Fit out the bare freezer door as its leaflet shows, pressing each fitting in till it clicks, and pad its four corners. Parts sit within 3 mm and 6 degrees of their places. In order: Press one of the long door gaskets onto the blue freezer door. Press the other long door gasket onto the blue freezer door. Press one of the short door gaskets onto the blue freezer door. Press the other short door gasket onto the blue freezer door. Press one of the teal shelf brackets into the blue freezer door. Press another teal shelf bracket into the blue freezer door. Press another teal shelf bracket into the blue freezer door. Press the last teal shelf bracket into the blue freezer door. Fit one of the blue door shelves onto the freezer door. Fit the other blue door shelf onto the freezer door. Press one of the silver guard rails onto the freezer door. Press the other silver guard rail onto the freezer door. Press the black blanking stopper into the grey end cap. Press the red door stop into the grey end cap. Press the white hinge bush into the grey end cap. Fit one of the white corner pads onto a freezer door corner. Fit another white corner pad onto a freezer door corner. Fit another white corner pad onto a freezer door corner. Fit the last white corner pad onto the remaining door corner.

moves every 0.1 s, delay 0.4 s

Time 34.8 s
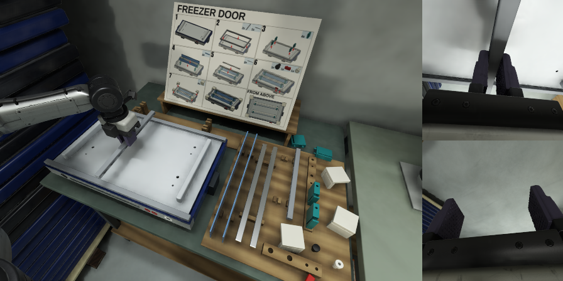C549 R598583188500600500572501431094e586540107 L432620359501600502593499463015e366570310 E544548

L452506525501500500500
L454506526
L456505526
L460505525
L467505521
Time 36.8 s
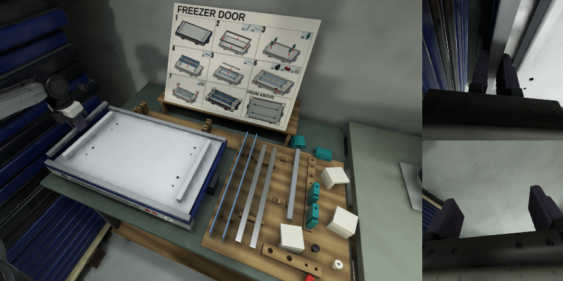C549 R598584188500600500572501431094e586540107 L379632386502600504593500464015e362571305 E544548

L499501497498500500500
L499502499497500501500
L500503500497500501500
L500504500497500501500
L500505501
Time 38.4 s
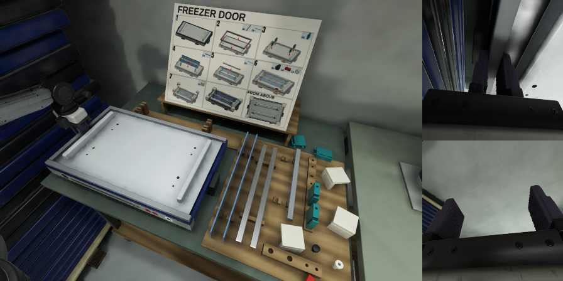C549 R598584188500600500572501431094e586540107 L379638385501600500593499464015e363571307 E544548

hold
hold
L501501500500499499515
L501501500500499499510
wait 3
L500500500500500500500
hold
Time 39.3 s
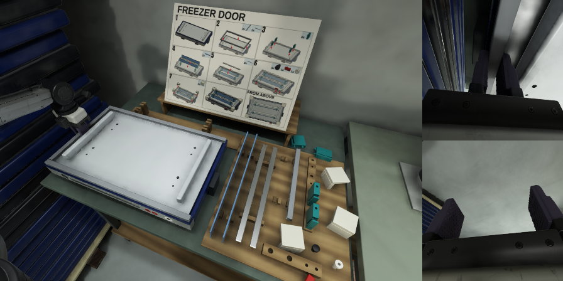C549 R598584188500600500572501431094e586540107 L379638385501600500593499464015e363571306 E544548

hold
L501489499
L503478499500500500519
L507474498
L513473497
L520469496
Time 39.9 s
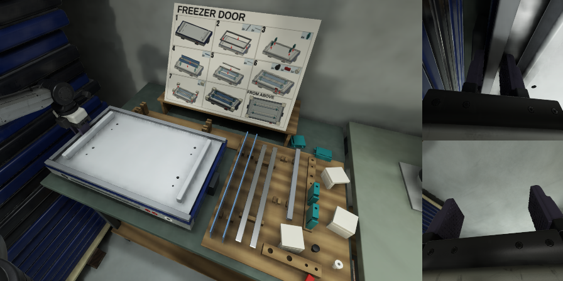C549 R598584188500600500572501431094e586540107 L379639385501600500593499464025e363571307 E544548

L526466495
L534465493
L540467491
L546473489
L551480488
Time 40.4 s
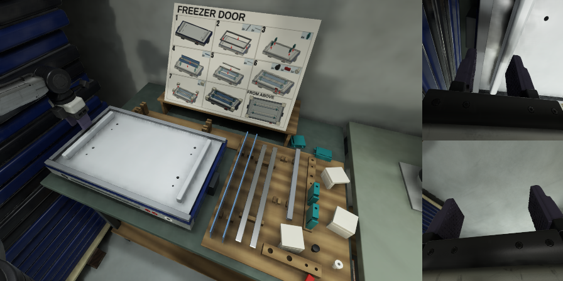C549 R598584188500600500572501431094e586540107 L383627383501600500593499464043e362570304 E544548

L554486488
L555490488
L555494488
L555497488
L555499487
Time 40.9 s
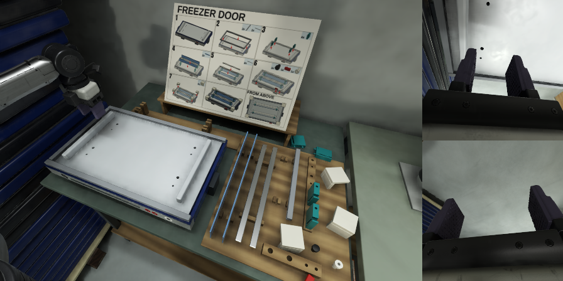C549 R598584188500600500572501431094e586540107 L407609378501600500593499464044e364570308 E544548

L554500487
L554501487
Re500500501 L555500488e532502524
L556500488
L556500488
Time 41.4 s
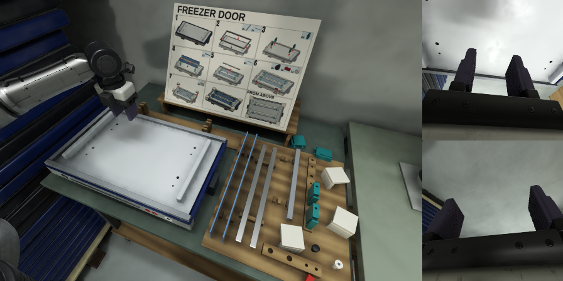C549 R598584188500600500572500431094e586540107 L436606371501600500593499464044e374571319 E544548

L555502487
L555501488
L555500488
L556500487
L555500487e550498514
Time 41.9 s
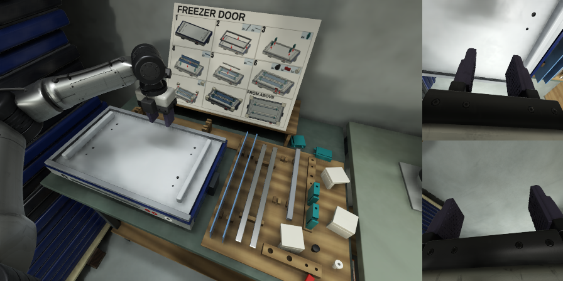C549 R598583188500600500572500431094e586540107 L463605365501600500593499464044e392573331 E544548

L555500488
L555500489500500500500
L555500488
L555500488
L556501488
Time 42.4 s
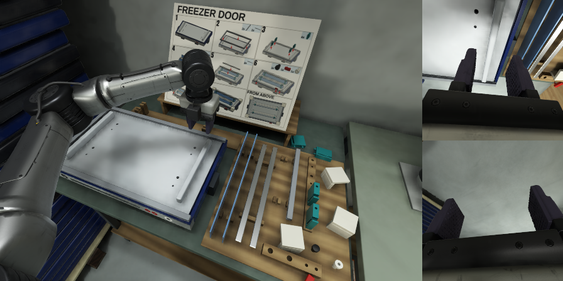C549 R598583188500600500572500431094e586540107 L493606358501600500593499464044e417574341 E544548

L555504488
L555507488e552498492
L554512488
L551516488
L548524489
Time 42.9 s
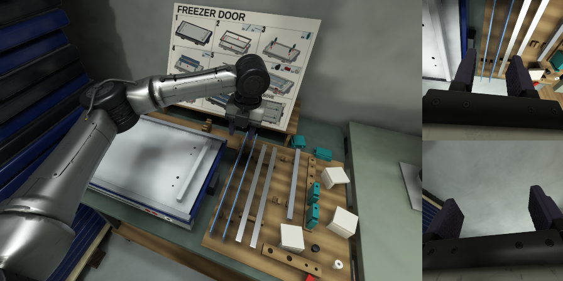C549 R598584188500600500572500431094e586540107 L526606351500600499593500464044e446575343 E544548

L544532490
L538538492
L531542494
L524538496501501500500
L518533497e520513485
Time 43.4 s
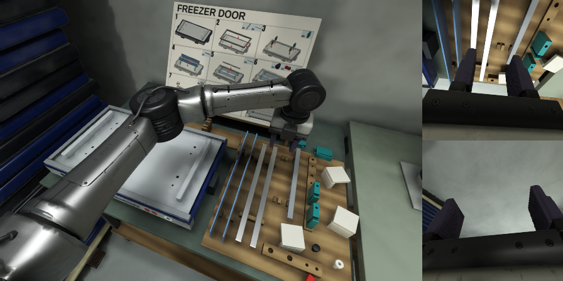C549 R598582188500600500572500431094e585540107 L554613344500600499593500464044e474576336 E544548

L512528498e514510489
L508524499e508508492
L503515500e504507496
hold
hold
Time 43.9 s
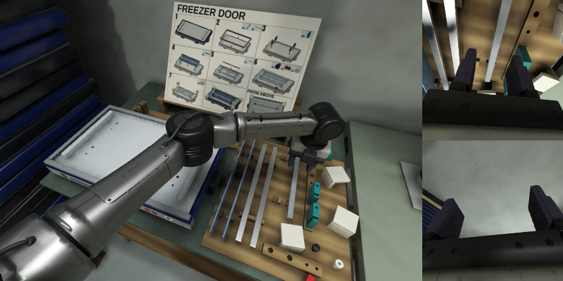C549 R598583188500600500572500431094e586540107 L569631341500600500593500464044e490584326 E544548

hold
L500500500
hold
L500505499500500500486
L499515499
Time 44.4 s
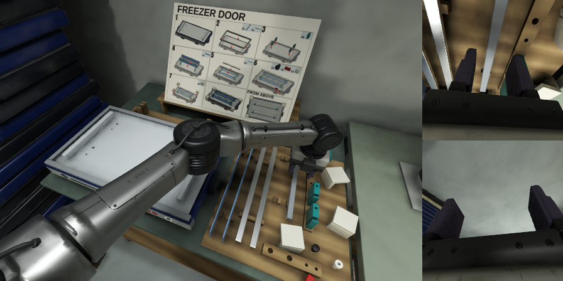C549 R598583188500600500572501431094e586540107 L572639340500600500593500464044e493588324 E544548

L499521498
L499521498
L500516499
L500513500
L500510500
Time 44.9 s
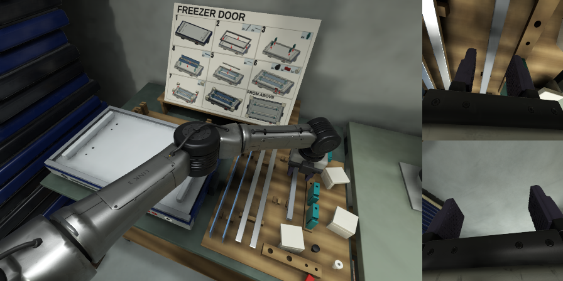C549 R598583188500600500572501431094e586540107 L572644340500600500593500464042e492589323 E544548

L500509500
L500506500
L500503500
hold
L500500500499500500470
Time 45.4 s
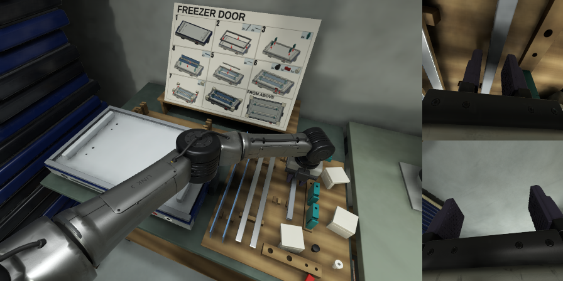C549 R598583188500600500572501431094e586540107 L572651340500600500593500464030e493594322 E544548

hold
hold
hold
hold
hold
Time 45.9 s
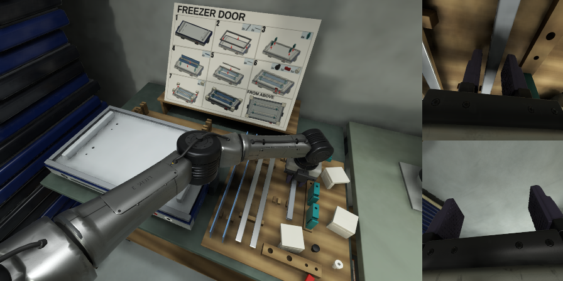C549 R598583188500600500572501431094e586540107 L572652340500600499593500464030e493595321 E544548

hold
hold
hold
L500497500
L500493500
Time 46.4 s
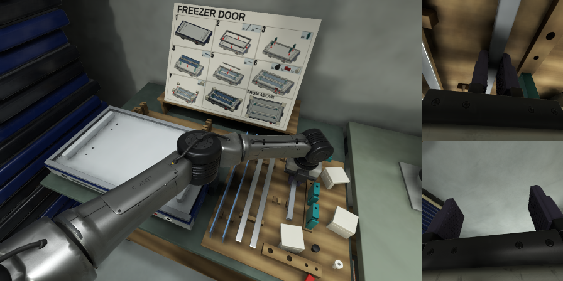C549 R598583188500600500572501431094e586540107 L572652340500600499593500464015e493595321 E544548

L500489500
L500488500
L500492500
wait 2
L486496500501500500500
L471492500e466495524
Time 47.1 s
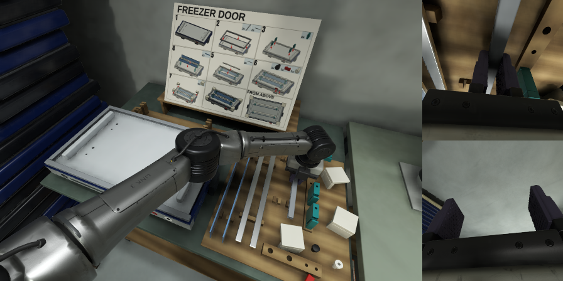C549 R598583188500600500572501431094e586540107 L571649340500600499593500464015e493593322 E544548

L458489502
L452487501500500500500
L448487500
L445487499501499500500
L443486500
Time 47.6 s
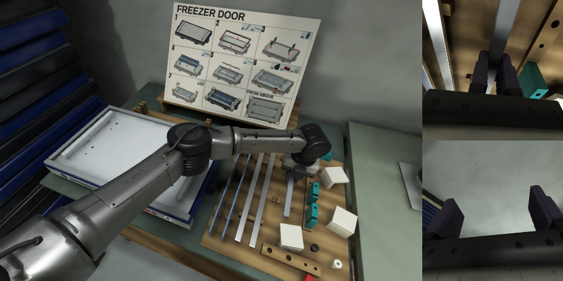C549 R598583188500600500572501431094e586540107 L566646340500600500593500464015e485592327 E544548

L443485500500500500500
L444485499500500500500e444489509
L445486499501500500500
L446486499
L448486500500500500500
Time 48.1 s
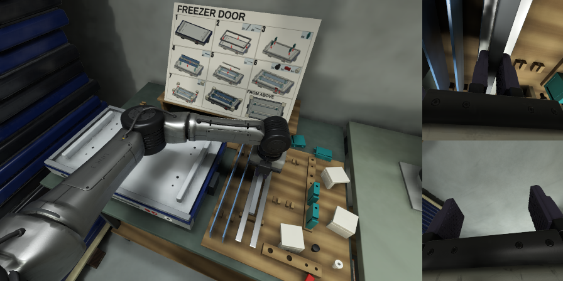C549 R598583188500600501572501431094e586540107 L538639340501600502593500464015e457589339 E544548

L453487500
L460491499501500500500
L471499499
L481506500
L491506500
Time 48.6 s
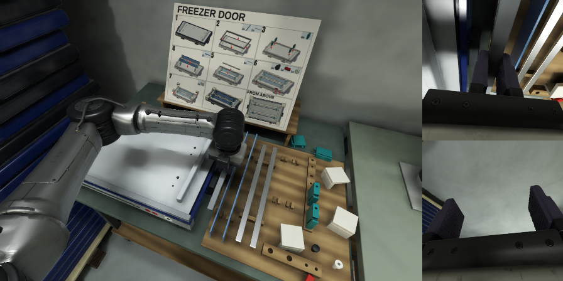C549 R598584188500600501572501431094e586540107 L510631340502600504593499464015e427584342 E544548

hold
hold
L506504500
L510507500499500501500
L508508500
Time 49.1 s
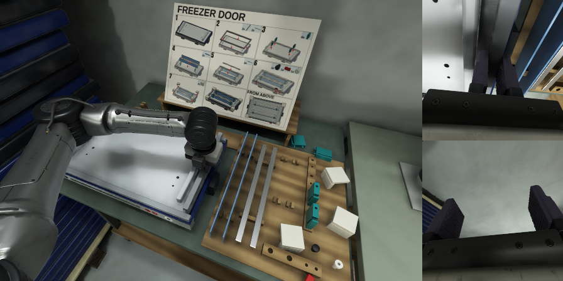C549 R598584188500600500572501431094e586540107 L496631339502600505593499464015e413583339 E544548

L503507499500500500500
L499505498
L497502496
L498501497499500500500
L500502499497500501500
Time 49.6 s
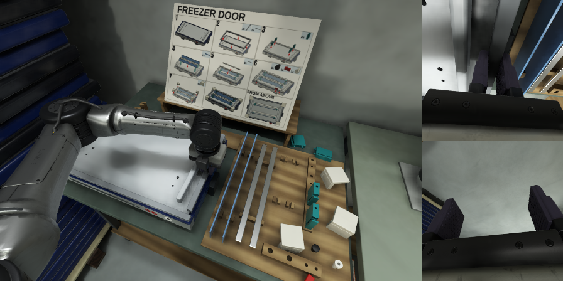C549 R598583188500600500572500431094e586540107 L498633339501600504593500464015e417584340 E544548

L501503500497500501500
L501504500497500501500
L500505501
L499507502
L500510502
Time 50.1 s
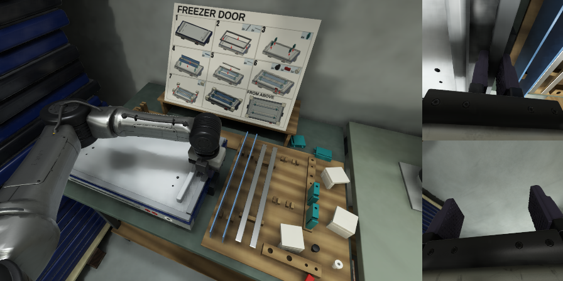C549 R598584188500600500572501431094e586540107 L498635338501600502593500464015e416585340 E544548

L500511501
L500512501
hold
hold
L499508502
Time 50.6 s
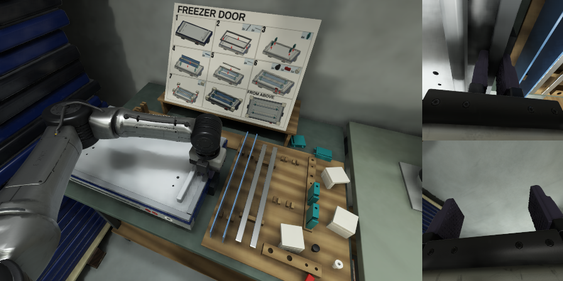C549 R598584188500600500572501431094e586540107 L498637338501600501593499464015e417586340 E544548

L499505502
L498501503501500500500e498497500
L497497504e497495500
L497494504502500500500e497495500
L496491504
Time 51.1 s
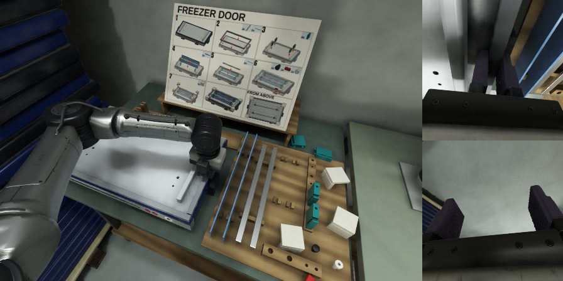C549 R598584188500600500572501431094e586540107 L498637338501600500593499464015e417586340 E544548

L496490503502501500500
L496490502
L498491502
L499492502501500500500
hold
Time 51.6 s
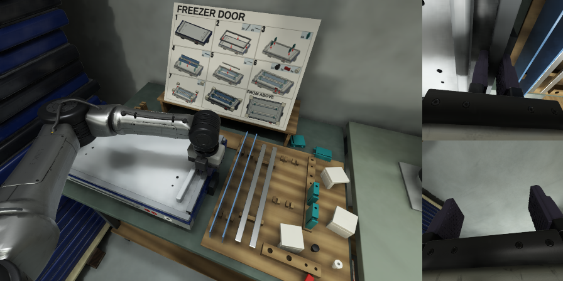C549 R598583188500600500572501431094e586540107 L497634339501600501594499465015e416584340 E544548

hold
L500501500
L500501500
hold
hold
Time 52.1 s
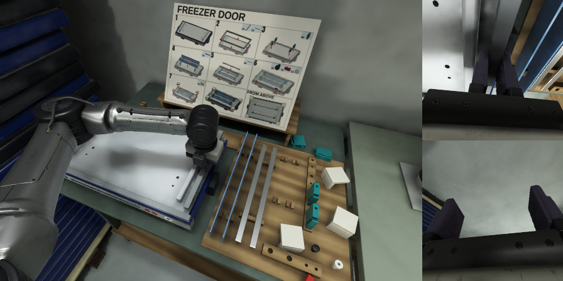C549 R598583188500600500572501431094e586540107 L496630340501600503593500464015e414582340 E544548

L504504497
L507508495
L506509496
L502507498
L499504498
L498502497
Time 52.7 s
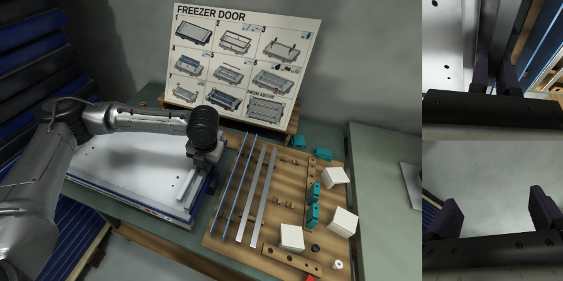C549 R598583188500600500572501431094e586540107 L497631340501600503593500464015e415583340 E544548

L499502497499500500500
L500503498497500501500
L500504500497500501500
L500504500497500501500
L500505500
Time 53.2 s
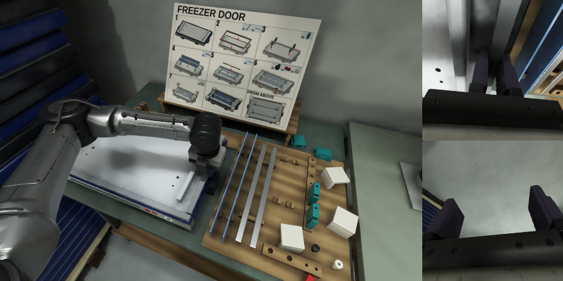C549 R598583188500600500572501431094e586540107 L498634338501600503593500464015e416584340 E544548

L500506501
L500507501500500500500
L500509501
hold
L500506500
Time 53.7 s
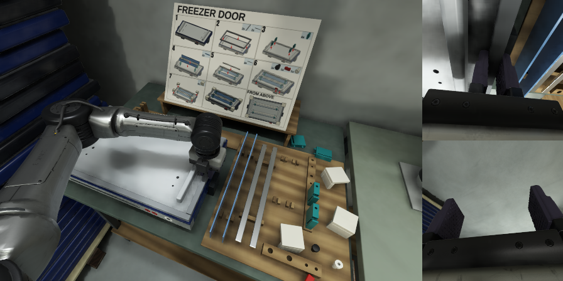C549 R598583188500600500572501431094e586540107 L498637338500600499593500464015e417585340 E544548

hold
hold
L500503500501500500500
L499501500500500500500
L499500500
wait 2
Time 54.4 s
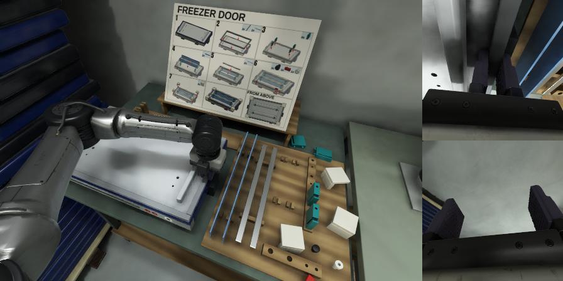C549 R598584188500600500572501431094e586540107 L498638338500600497593499464015e417586340 E544548

L500500500500500500515
L500500500500500500510
hold
hold
hold
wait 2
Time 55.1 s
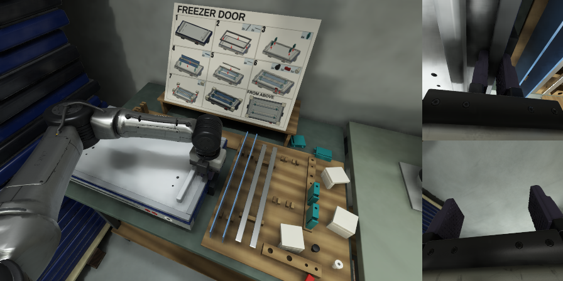C549 R598583188500600500572501431094e586540107 L498638338500600497593499464015e417586340 E544548

hold
L502492499
L506484497500500500505
L515485494501500499500
L524492491502500499500
L533497487502500499500e533499505
L541499484502500499500
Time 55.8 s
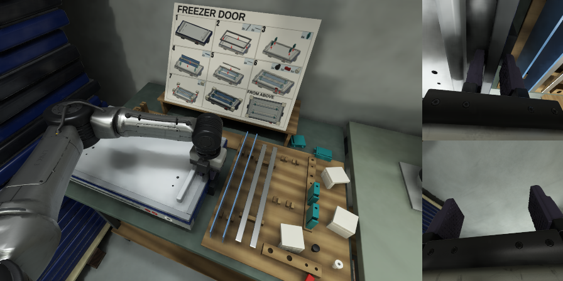C549 R598583188500600500572501431094e586540107 L498636338500600497593499464025e417586340 E544548

L545500483503500499500
L548500481503500499500
L549499480503500499500
L549499480503500499500
L548499481503500498500
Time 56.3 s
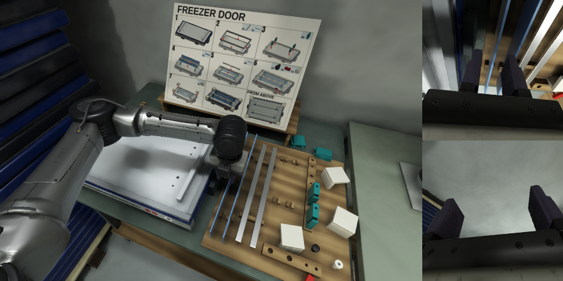C549 R598583188500600500572500431094e586540107 L515633331501600501593499464030e431585342 E544548

L548499482504500498500e548497489
L549499482504500499500
L549499482503500499500
L548499480503500498500
L544500481503500498500
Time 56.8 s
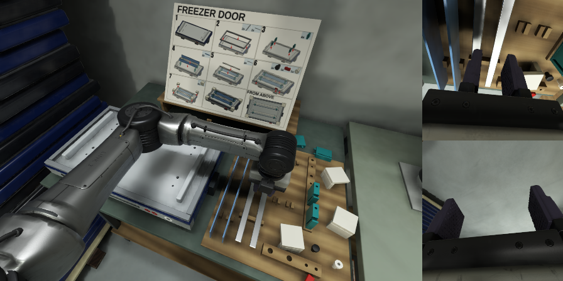C549 R598583188500600500572500431094e586540107 L541632321503600506593499464030e458588339 E544548

L538501484503500498500
L531503487
L521509492502500499500
L512514495e512503491
L505510498
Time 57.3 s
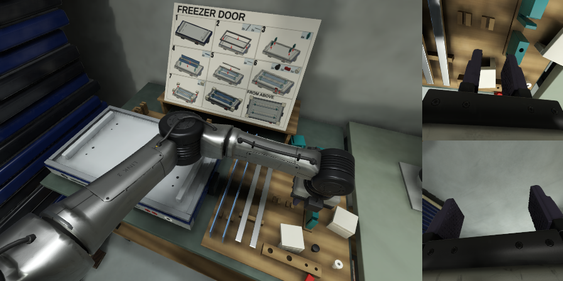C549 R598583188500600500572500431094e586540107 L564632312505599512593500464030e484587329 E544548

hold
hold
hold
L500509500500501500500
L500517500
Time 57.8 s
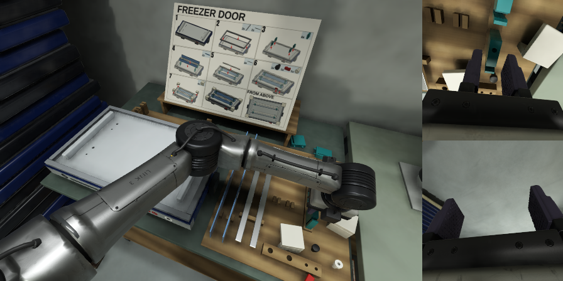C549 R598583188500600500572500431094e586540107 L574637307506599514593500464030e494588323 E544548

L500518499
L500513499
L500511500
L500509501
L500506500
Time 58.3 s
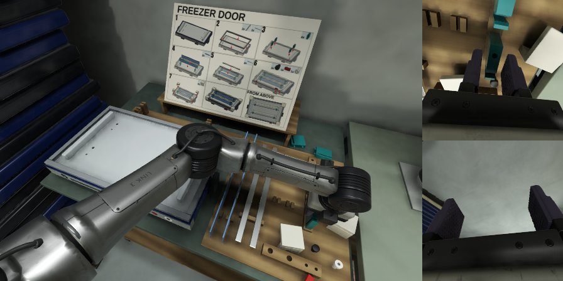C549 R598583188500600500572501431094e586540107 L574641307506599514593500464030e493590322 E544548

hold
hold
L500500500499500500470
hold
hold
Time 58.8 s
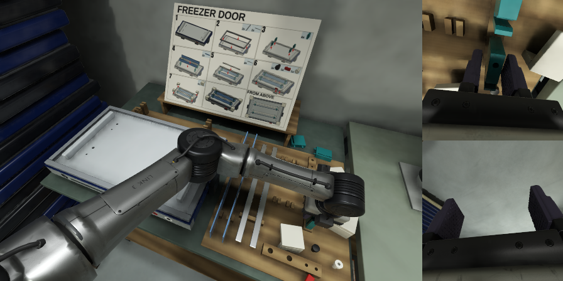C549 R598583188500600500572501431094e586540107 L574646307506599514593500463030e493593322 E544548

hold
hold
hold
L500498500
L500492500
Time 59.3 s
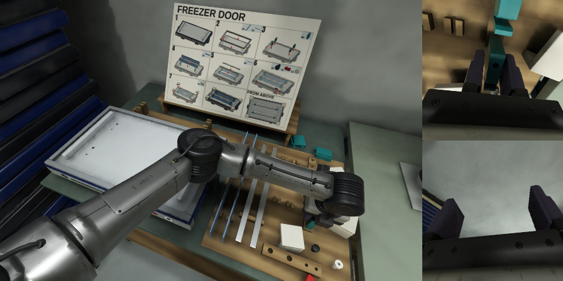C549 R598583188500600500572501431094e586540107 L574646307506599513593499463025e493593322 E544548

L501486501
L501480501
L500476500
L500468499e500479504
L500461500e500476504
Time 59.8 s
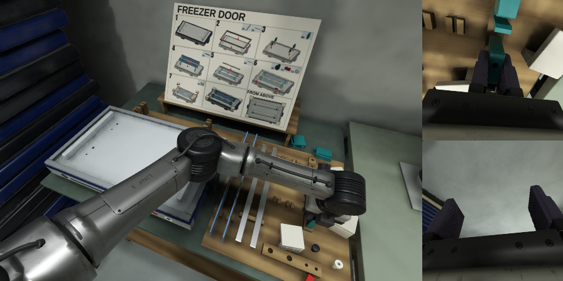C549 R598583188500600500572501431094e586540107 L574643307506599514593499464015e493593322 E544548

L500454501
L500451500
L500455500
L500463500
L500479500
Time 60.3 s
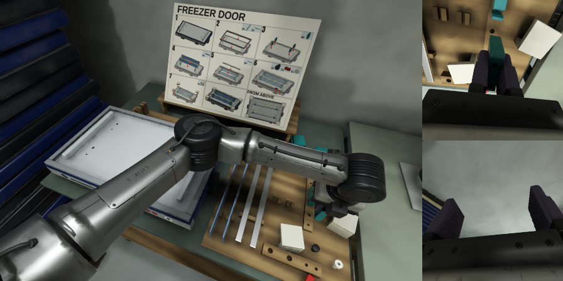C549 R598583188500600500572501431094e586540107 L574629307506599514593499464015e494584323 E544548

hold
hold
hold
hold
hold
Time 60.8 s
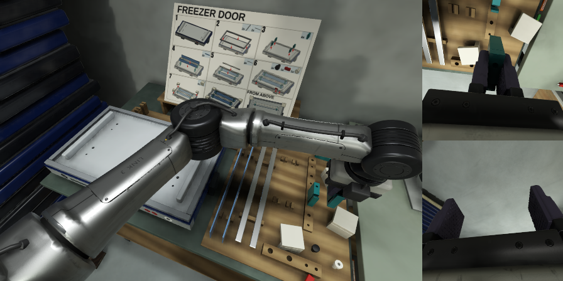C549 R598583188500600500572501431094e586540107 L574608307506599513593499464015e494574324 E544548

B500500505
B500500513
B500500523
B500500532
B500500541
B500500549
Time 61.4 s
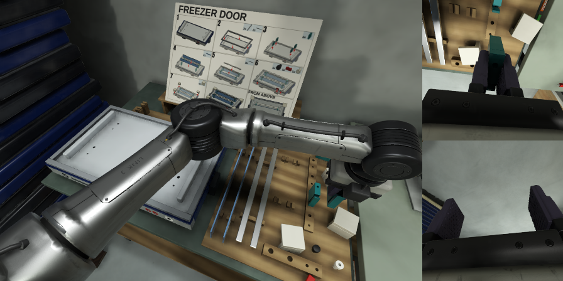C549 R598583188500600500572500431094e585540107 L574609307506599514593499463015e495574324 E544548

B500500556
B500500563
B500500569
B500500573
B500500577
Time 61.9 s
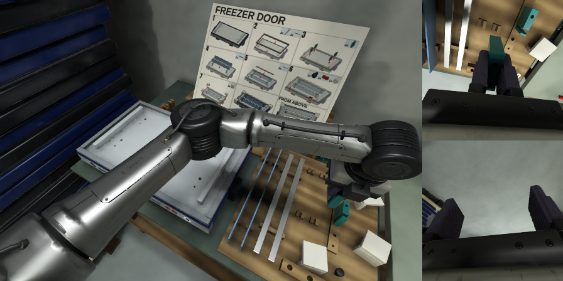C549 R598583188500600500572500431094e584540105 L574609307506599514593499464015e497574323 E544548

B500500581
B500500582
B500500582
L500500500 B500500581
B500500580
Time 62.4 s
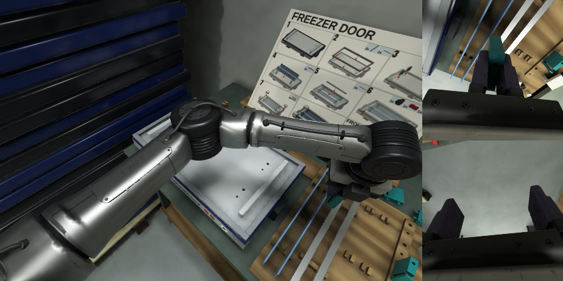C549 R598583188500600500572500431094e583540104 L574609307506599514593499464015e498574323 E544548

B500500577
B500500572
B500500567
B500500561
B500500554
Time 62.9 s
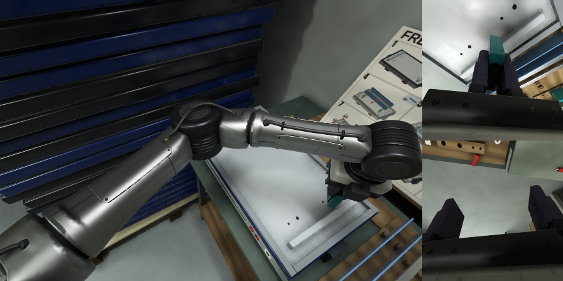C549 R598583188500600500572500431094e583540104 L574609308506599514593499464015e498574323 E544548

B500500547
B500500539
B500500530
B500500520
B500500511
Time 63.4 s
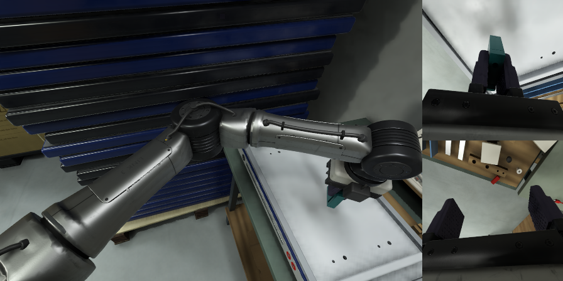C549 R598583188500600500572500431094e584540105 L574609307506599514593499463015e496574323 E544548

hold
hold
hold
hold
hold
